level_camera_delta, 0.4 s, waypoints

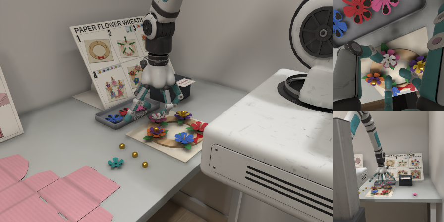R -17 388 781, 0 100 0, 91 0 -42, 46, tips 0 -31 132, 113 -37 129, 18 25 132, -18 25 133, -113 -37 129. Base. Camera 442, 1 45 89, 100 -3 0

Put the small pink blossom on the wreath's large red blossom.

R526467511499466500499t500500500i500500500m500500500r500500500l500500500
